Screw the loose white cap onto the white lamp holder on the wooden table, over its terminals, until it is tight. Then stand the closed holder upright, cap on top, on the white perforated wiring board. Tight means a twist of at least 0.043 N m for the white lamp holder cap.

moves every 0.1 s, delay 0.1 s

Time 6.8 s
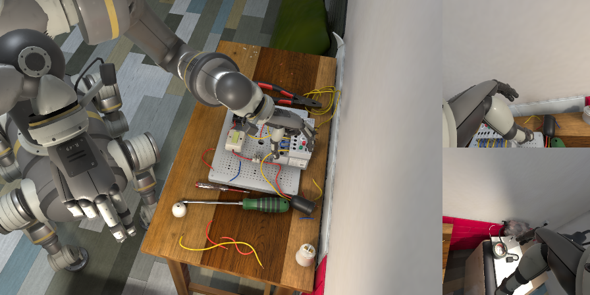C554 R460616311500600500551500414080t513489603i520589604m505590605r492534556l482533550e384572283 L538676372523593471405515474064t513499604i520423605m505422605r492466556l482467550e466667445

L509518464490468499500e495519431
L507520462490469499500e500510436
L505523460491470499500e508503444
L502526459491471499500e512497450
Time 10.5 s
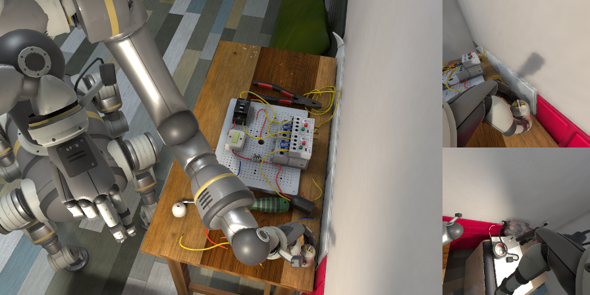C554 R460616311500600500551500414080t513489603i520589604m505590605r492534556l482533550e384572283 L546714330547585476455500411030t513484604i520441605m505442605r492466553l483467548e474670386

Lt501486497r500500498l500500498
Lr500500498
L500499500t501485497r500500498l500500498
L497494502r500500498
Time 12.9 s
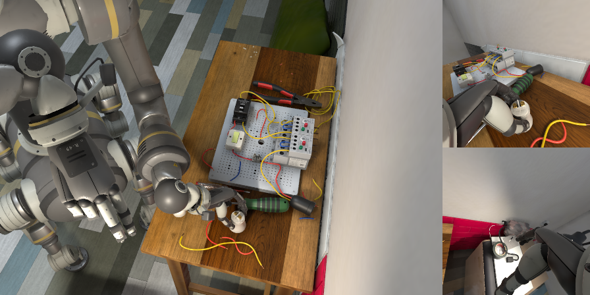C554 R460617311500600500551500414080t513489603i520589604m505590605r492534556l482533550e384572283 L507714352543585469441500419029t513484605i520442605m505442605r491464547l482465543e450677421

L499499500i500499500m500499500
L499498501t500501500i500499500m500499500
L495491503t500502500i500497500m500497500
L491483506500501500500t500506500i500493500m500492500r500500501l500500501
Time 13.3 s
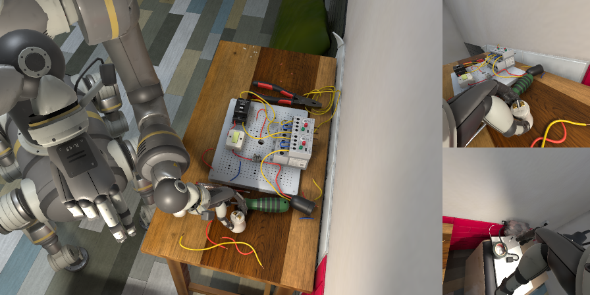C554 R460617311500600500551500414080t513489603i520589604m505590605r492534556l482533550e384572283 L507714352543585469441500419033t513485605i520440606m505440605r491464547l482465543e450677422

L485476509501503500500t500508500i500490500m500490500r500502505l500502504
L481472511503506501500t500510500i500489500m500489500r500501504l500501503e498497516
L479474510507514502500t500510500i500489500m500489500r500502504l501501505e506495521
L479479507511523503500i500492500m500492500r500500504e504494523
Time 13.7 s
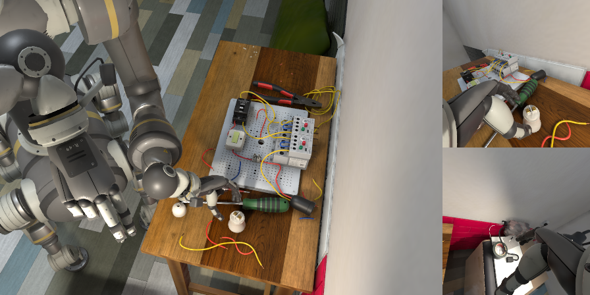C554 R460617311500600500551500414080t513489603i520589604m505590605r492534556l482533550e384572283 L501704355541586468437501422050t513493605i520430606m505431605r491466550l481467546e448676427

L479485505513528504500t500503500m500495500l501501503e500493523
L479489503514530505500e508491523
L479493502514531505500r500500502l500500501e518490522
L479497501514532505500l500500501e523490519
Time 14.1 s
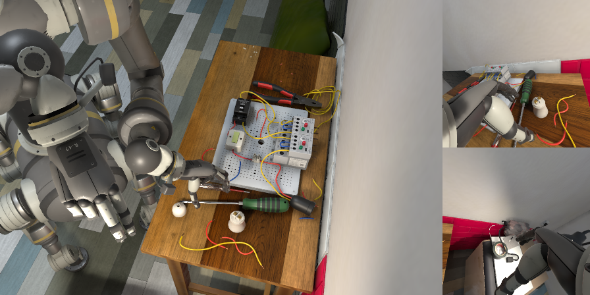C554 R460616311500600500551500414080t513489603i520589604m505590605r492534556l482533550e384572283 L491697358524593472412508453064t513499605i520423606m505423605r491466554l482467549e451673437

L477501501515532505500e523490516
L477504501514531504500e523489513
L478510502513530504500e522489511
L479515502512527505500e519491508
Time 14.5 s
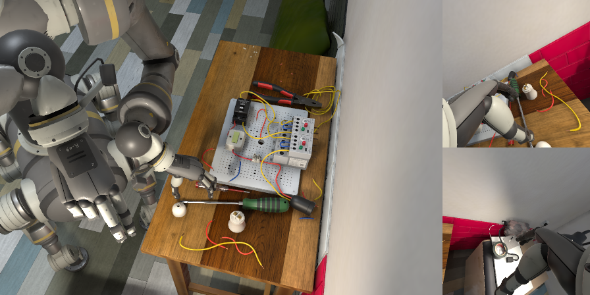C554 R460616311500600500551500414080t513489603i520589604m505590605r492534556l482533550e384572283 L480697359507599486400508501064t513499605i520422606m505423605r491466555l482467550e461669444

L482518502509520504500e512494505
L486517502506512502500e505496504
L492511502503505501500e501498502
L497504501
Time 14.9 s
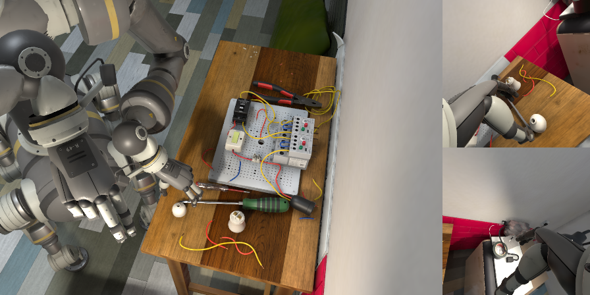C554 R460617311500600500551500414080t513489603i520589604m505590605r492534556l482533550e384572283 L472704360500600500405501532064t513499605i520422606m505423605r491466555l482467550e466666447

hold
hold
L499509500t500499500m500502500
L498519500t500496500i500504500m500505500
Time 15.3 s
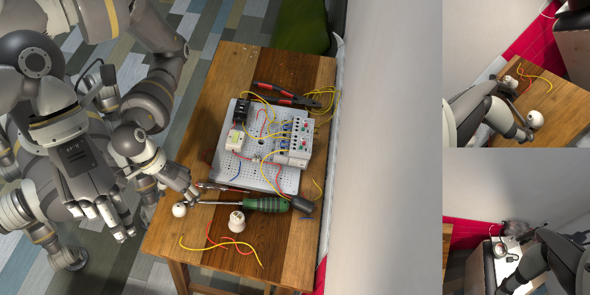C554 R460617311500600500551500414080t513489603i520589604m505590605r492534556l482533550e384572283 L471705361500600500406500533064t513499605i520422606m505423605r491466555l482467550e466666447

L498523501
L499522500t500496500m500505500
L499519500t500496500i500504500m500505500
L500515500t500496500i500504500m500505500
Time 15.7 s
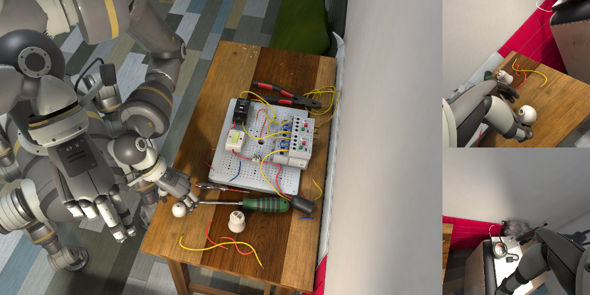C554 R460617311500600500551500414080t513489603i520589604m505590605r492534556l482533550e384572283 L471714361500600501406500533056t513495605i520426606m505427605r491466555l482467550e464666447

L500510500t500496500m500505500
L500506500t500496500i500504500m500505500e503500499
L500503500t500496500i500504500m500505500
Lt499496500i500504500m500505500
